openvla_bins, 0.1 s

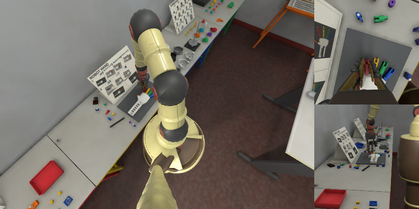R -109 -159 1077, 0 40 92, 96 25 -11, 16. Camera 973, 0 -41 -91

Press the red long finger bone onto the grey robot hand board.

128 128 128 128 128 128 0
